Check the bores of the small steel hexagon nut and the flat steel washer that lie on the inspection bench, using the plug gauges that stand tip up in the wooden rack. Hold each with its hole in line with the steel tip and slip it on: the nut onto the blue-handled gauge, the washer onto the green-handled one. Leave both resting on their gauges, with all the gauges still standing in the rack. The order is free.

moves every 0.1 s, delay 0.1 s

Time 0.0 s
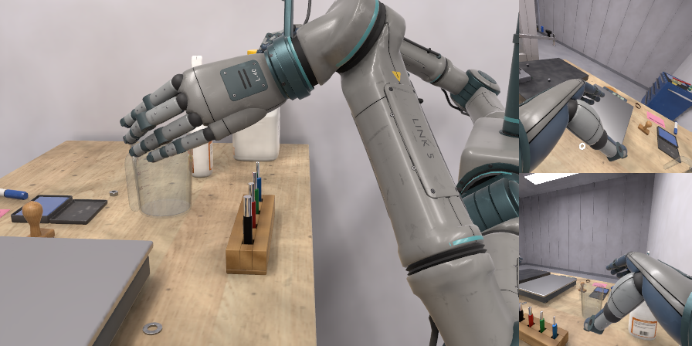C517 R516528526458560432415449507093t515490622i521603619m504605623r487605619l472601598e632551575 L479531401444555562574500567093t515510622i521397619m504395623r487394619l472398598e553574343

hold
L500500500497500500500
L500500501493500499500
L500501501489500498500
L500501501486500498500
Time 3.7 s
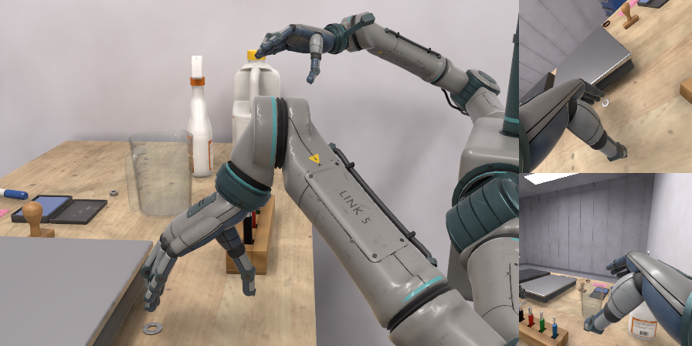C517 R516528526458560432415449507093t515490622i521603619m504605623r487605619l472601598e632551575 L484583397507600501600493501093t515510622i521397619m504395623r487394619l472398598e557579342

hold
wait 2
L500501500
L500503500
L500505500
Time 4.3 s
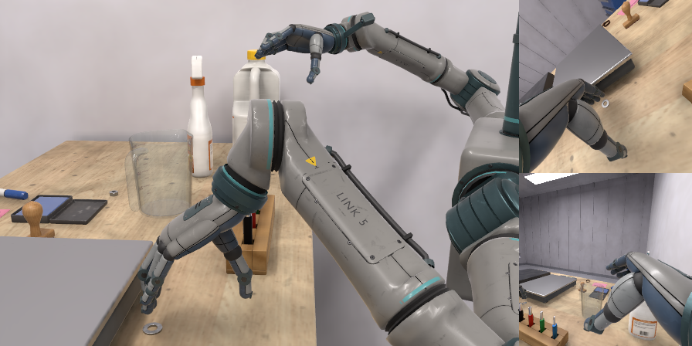C517 R516528526458560432415449507093t515490622i521603619m504605623r487605619l472601598e632551575 L484584397507600501600493501093t515510622i521397619m504395623r487394619l472398598e557579342

L500505500
L500505500
L500506500
L499506500
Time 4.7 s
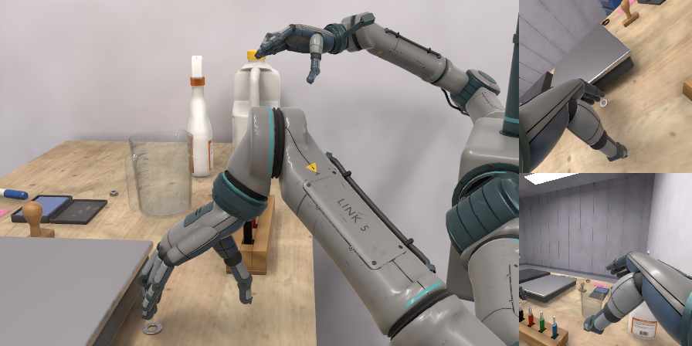C517 R516528526458560432415449507093t515490622i521603619m504605623r487605619l472601598e632551575 L484586397507600501600493501093t515510622i521397619m504395623r487394619l472398598e558580342

L499506500
L500505500
L500505500
L500505500
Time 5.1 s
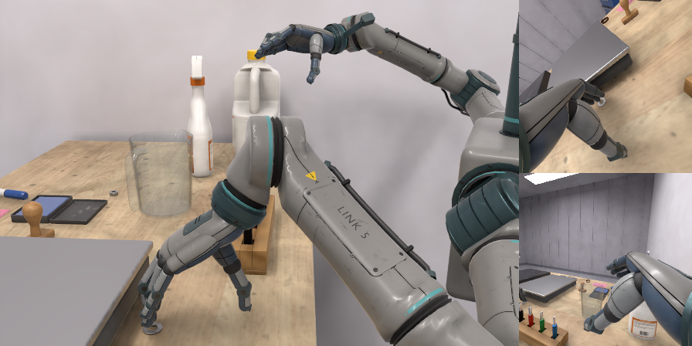C517 R516528526458560432415449507093t515490622i521603619m504605623r487605619l472601598e632551575 L484589397507600501600493501093t515510622i521397619m504395623r487394619l472398598e559581342

L500505500
L500505500
L500506500
L500500500
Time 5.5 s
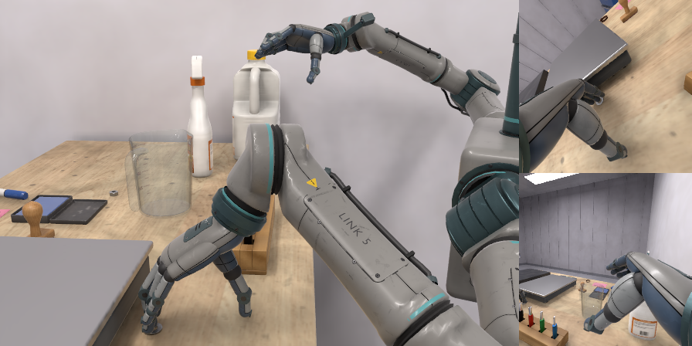C517 R516528526458560432415449507093t515490622i521603619m504605623r487605619l472601598e632551575 L484590397507600501600493501093t515510622i521397619m504395623r487394619l472398598e560582342

hold
hold
hold
hold
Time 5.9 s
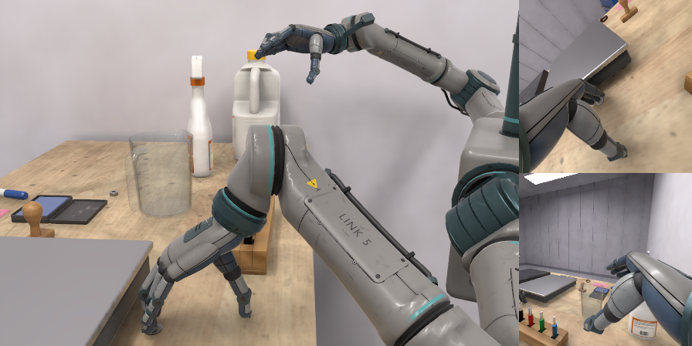C517 R516528526458560432414449507093t515490622i521603619m504605623r487605619l472601598e632551575 L484590397507600501600493501093t515510622i521397619m504395623r487394619l472398598e560582342

hold
hold
L503500500
L506501500
L511501499
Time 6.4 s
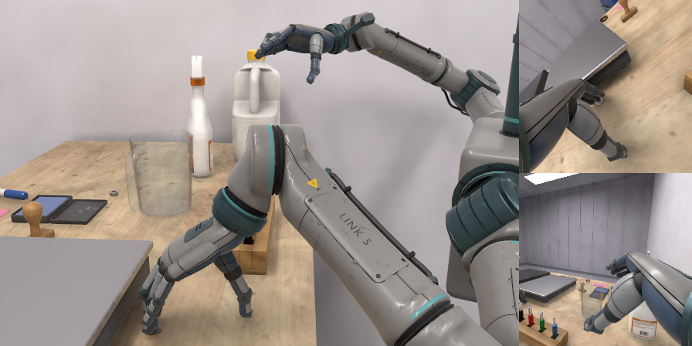C517 R516528526458560432415449507093t515490622i521603619m504605623r487605619l472601598e632551575 L484590397507600501600493501093t515510622i521397619m504395623r487394619l472398598e560582342

L515501499
L517501500
L517501500
L516501500
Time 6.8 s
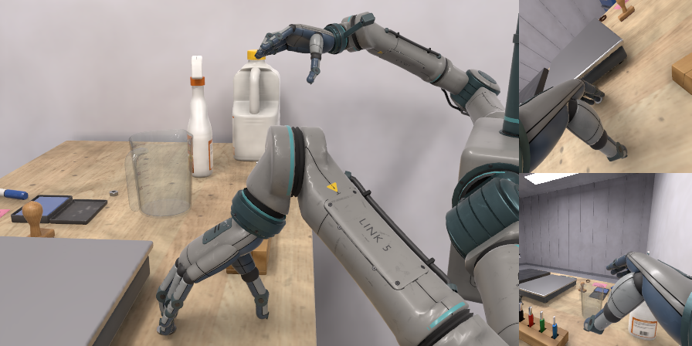C517 R516527526458560432415449507093t515490622i521603619m504605623r487605619l472601598e632551575 L490591396506600501600494501093t515510622i521397619m504395623r487394619l472398598e564585342

L514500500
L511501500
L509501499
L505501500
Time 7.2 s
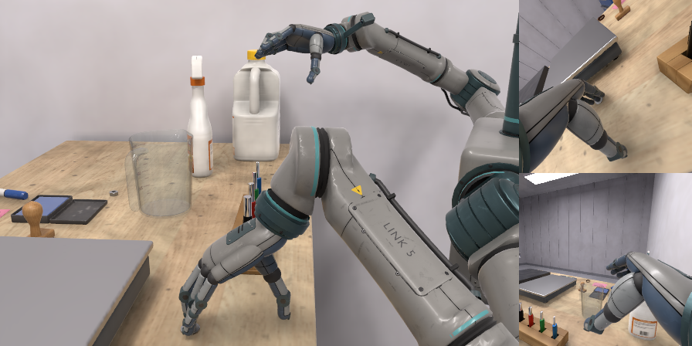C517 R516528526458560432415449507093t515490622i521603619m504605623r487605619l472601598e632551575 L496591396506600501600494501093t515510622i521397619m504395623r487394619l472398598e568587342

L502501500
hold
hold
L500494500m500502501
L500488500
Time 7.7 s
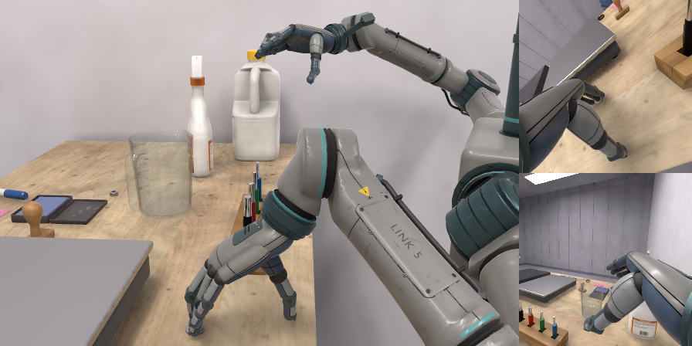C517 R516528526458560432415449507093t515490622i521603619m504605623r487605619l472601598e632551575 L497591396506600501600494501093t515510622i521397619m504394623r487394619l472398598e569588341

L500483500m500501500
L500482500
L500484500
L500488500m500499500
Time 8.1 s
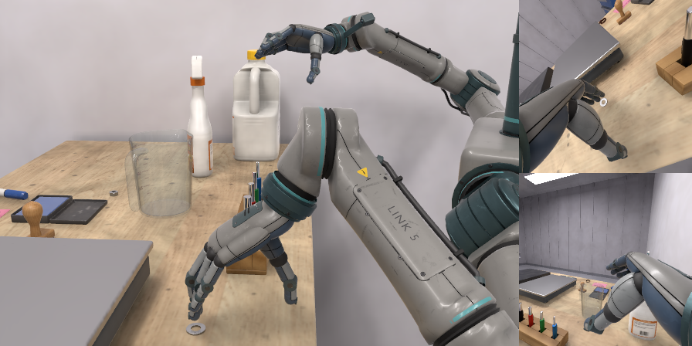C517 R516528526458560432415449507093t515490622i521603619m504605623r487605619l472601598e632551575 L498585396507600501600493501093t515510622i521397619m504396623r487394619l472398598e566584341

L500493500
hold
hold
hold
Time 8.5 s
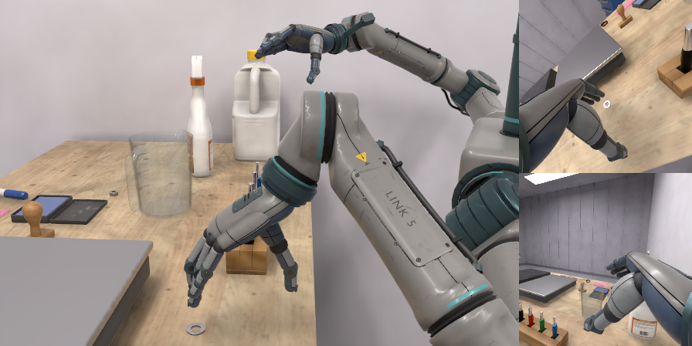C517 R516528526458560432415449507093t515490622i521603619m504605623r487605619l472601598e632551575 L498581396507600501600493501093t515510622i521397619m504395623r487394619l472398598e564582341

Lm500501500
Li498500500m500512501r500507502l500501501
Li496500500m500542493r500531502l501516506
Li495500500m501556481r502561485l505545503
Lm502552469r503564461l508561485
Lm502529474r502543457l508550470
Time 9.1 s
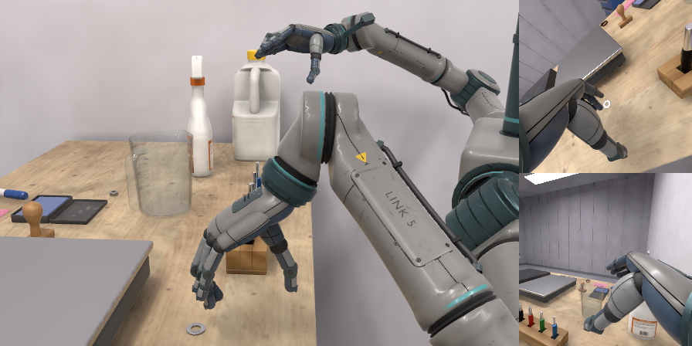C517 R516528526458560432415449507093t515490622i521603619m504605623r487605619l472601598e632551575 L498581396507600501600493501081t515510622i518397619m504432618r489426621l473416605e564582341

Li499500500r501516471l505526473
Lm501505492l503508485
Lm500503493r501501498l502503492
L499500500500501500500t500488500i500511503m500502495r501500499l502502494
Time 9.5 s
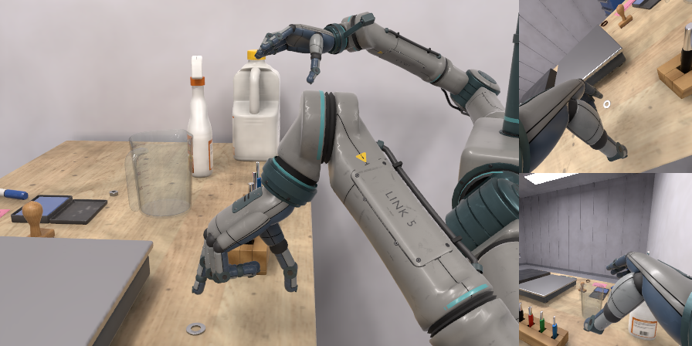C517 R516528526458560432415449507093t515490622i521603619m504605623r487605619l472601598e632551575 L498581396507600501600493501066t515510622i516397619m506461592r491468579l480466577e564582341

L498500499500504501500l502501495
L497500499500506501500t500489500i500510503r500500499
L496500498500507501500t500492496i499507498
L495501498501509501500t500489488i500513487
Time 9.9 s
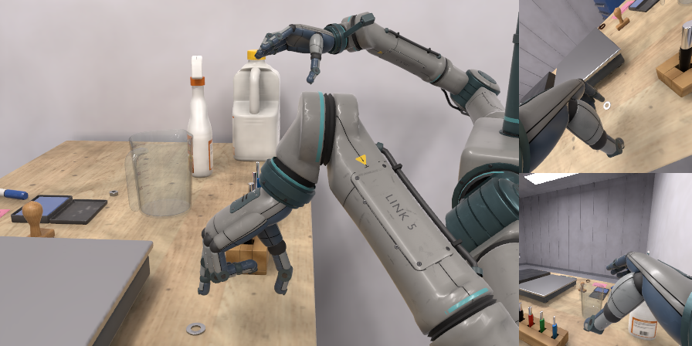C517 R516528526458560432415449507093t515490622i521603619m504605623r487605619l472601598e632551575 L497581396506600500600494496049t515499622i516407621m506463587r492469578l481468571e565583341

L494502498501510501500t500490487i501513483
L494502497501512502500t501490488i502510486
L493502497501512502500t502488491i502509493
L493503497501513502500t502488495i501509499
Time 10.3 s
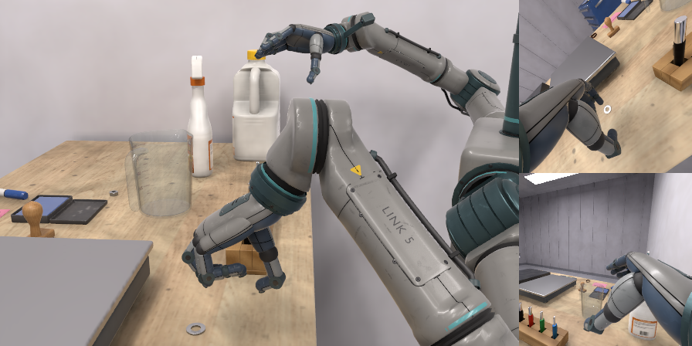C517 R516528526458560432415449507093t515490622i521603619m504605623r487605619l472601598e632551574 L494582395504600500598496481029t516486609i516422607m506463587r491469578l481468571e565586342

L493504498501514502500t500496499i500503499m500500499
L493505497501514502500t500488496i501512495m500501497r500501497l501501497
L493505497501514502500t500498499i501504498m500500499r500500499l501500500
L493505497501513502500t501490496i502512495m500501497r500501497l501500498e497510504
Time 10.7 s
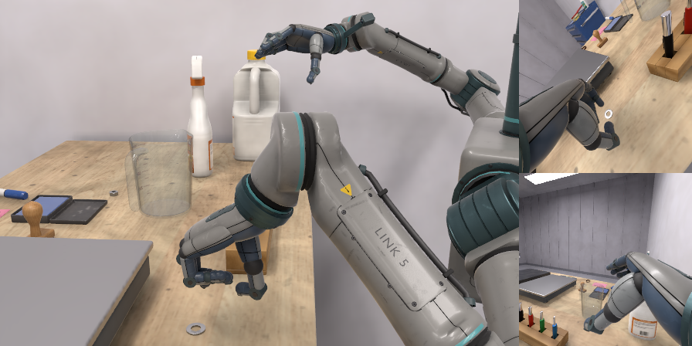C517 R516528526458560432415449507093t515490622i521603619m504605623r487605619l472601598e632551574 L491583394502600501592499461014t517476605i517429604m506464586r491469578l481468570e565590343

L493506497500513502500t500502500i500500501m500500501r500500501l500499501
L493506497500512502500t500503501i499496503m500500502l500500501
L493506497500511502500
L494506498500511501500l501500501
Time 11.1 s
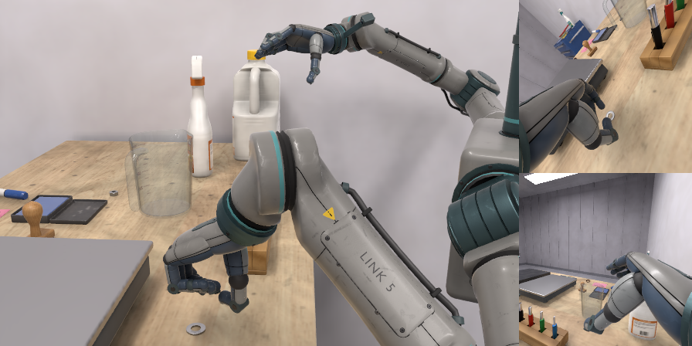C517 R516528526458560432415449507093t515490622i521603619m504605623r487605619l472601598e632551574 L488586393499600502583502444007t517471603i518435603m506464585r492469577l481468569e564594344

L495506499500510501500
L496505498500508501500
L497504498501507501500
L498503499501504501500
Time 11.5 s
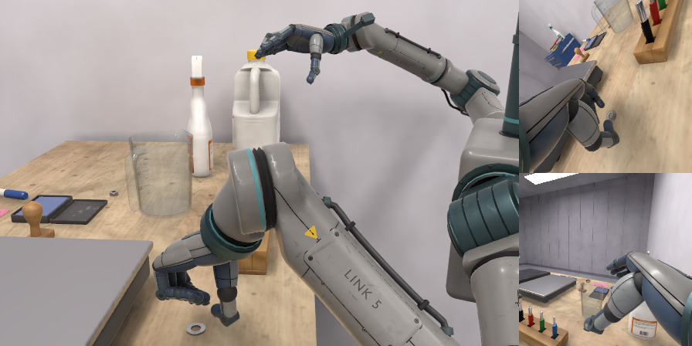C517 R516528526458560432415449507093t515490622i521603619m504605623r487605619l472601598e632551574 L485588392498600502573503432011t517474604i517431605m506464587r492469578l482468570e564595345

hold
hold
hold
L499501500
L499503501
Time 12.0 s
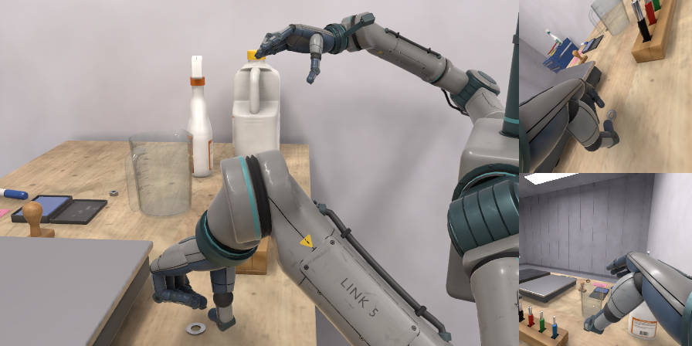C517 R516528526458560432415449507093t515490622i521603619m504605623r487605619l472601598e632551574 L485589392497600503571504429011t517474604i517431605m506464587r492469578l482468570e564595345

L499505501500501500500
L500505501
L500505501
L499505501
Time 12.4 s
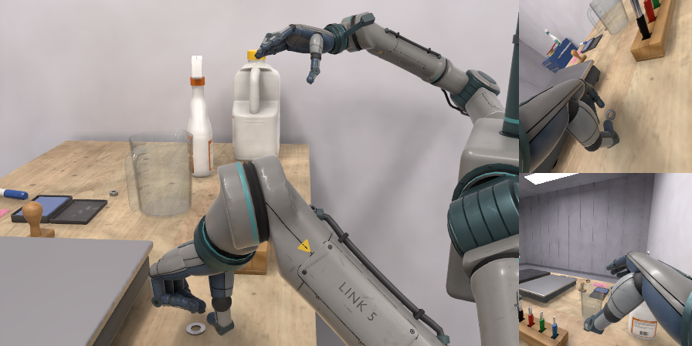C517 R516528526458560432415449507093t515490622i521603619m504605623r487605619l472601598e632551574 L485591392497600503570504429011t517474604i517431605m506464587r492469578l482468570e564596345

L499505501
L499505501
L498505501
L497505501
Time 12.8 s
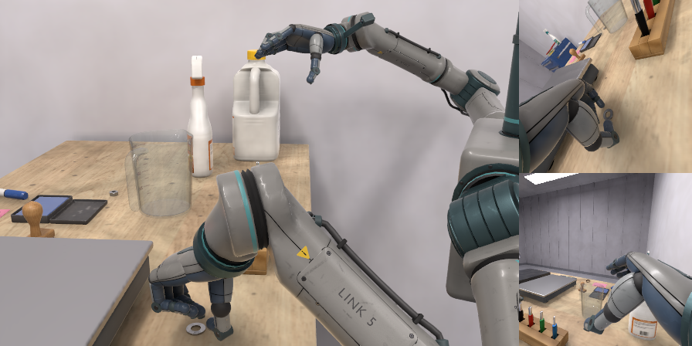C517 R516528526458560432415449507093t515490622i521603619m504605623r487605619l472601598e632551574 L484593392497600503570504429011t517474604i517431605m506464587r492469578l482468570e564597346

L497505501e499503502
L497504501499500500500e498503502
L497504501
L497504501
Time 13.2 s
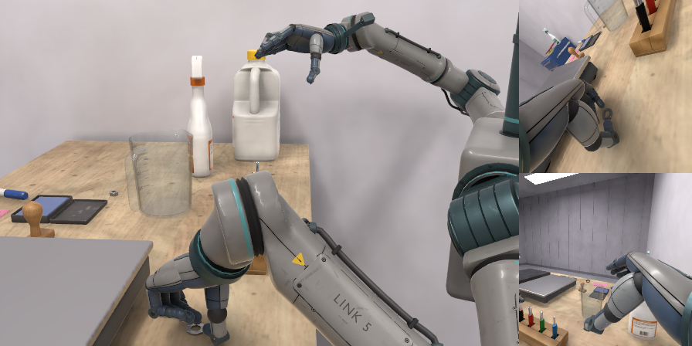C517 R516527526458560432415449507093t515490622i521603619m504605623r487605619l472601598e632551574 L483595393497600502570504429011t517474604i517431605m506464587r492469578l482468570e564598346

L497504500
L497504500
L500500500
hold
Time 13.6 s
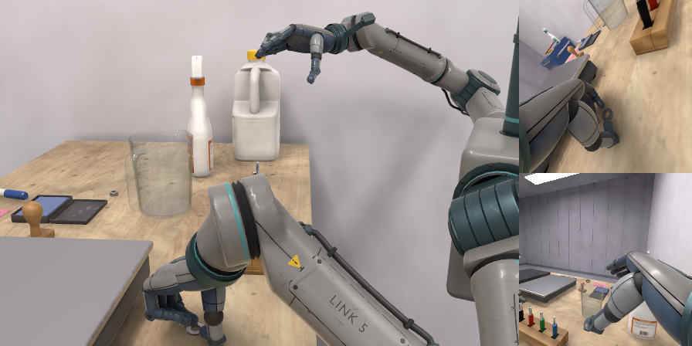C517 R516527526458560432415449507093t515490622i521603619m504605623r487605619l472601598e632551575 L482596393497600502570504429011t517474603i518432605m506464587r492469578l482468570e564598346

hold
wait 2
Li500499500
Lt500495500i500505499
L500502500
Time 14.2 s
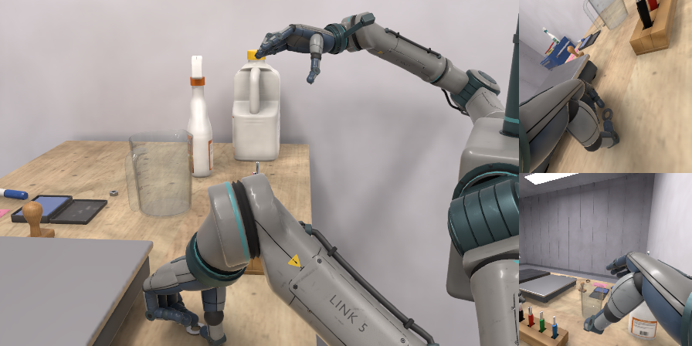C517 R516528526458560432415449507093t515490622i521603619m504605623r487605619l472601598e632551574 L482596393497600502570504429012t517474604i518431605m506464587r492469578l482468570e564598346

L500503500
L500504500i500504500
L500504500t500498501i500504500
Li501504500
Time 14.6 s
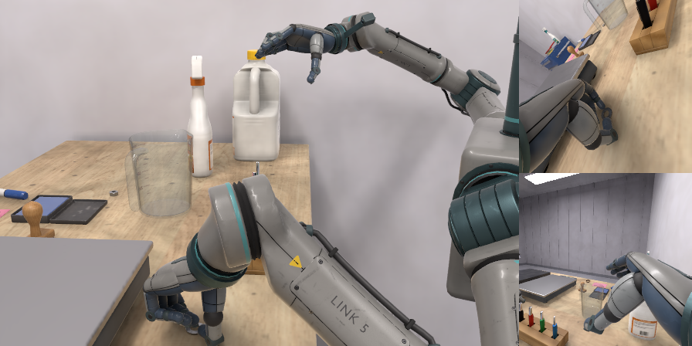C517 R516527526458560432415449507093t515490622i521603619m504605623r487605619l472601598e632551574 L482596393497600502570504429005t517470603i518436604m506464587r492469578l482468570e564598346

Lt501501500i500501500
Lt501498499i500502499m500500498r500500498l501500499
Lt501496498i500504498m500502496r500501496l501501496
Lt501495498i501505498m500502496l502501496
Lt501494498i501507497m500502496r500501496l502501496
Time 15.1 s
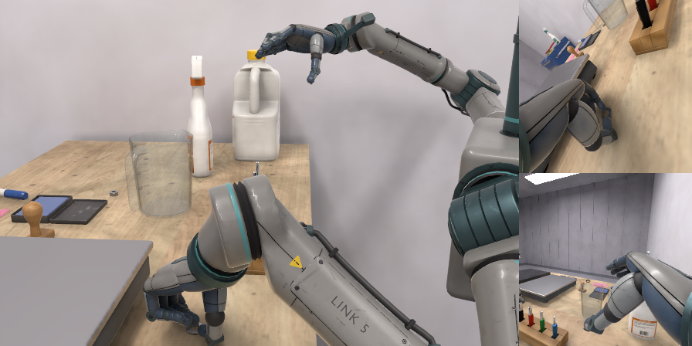C517 R516528526458560432415449507093t515490622i521603619m504605623r487605619l472601598e632551575 L482596393497600502570504429003t517469603i518437604m506465585r492469577l482468569e564598346

L499500500t501495498m500502496r500501496l502500496
L499498500m500502496r500501496l501501496
L500495500m500501496r500501496l501501496
L501487500m501501496r500501496l500501496
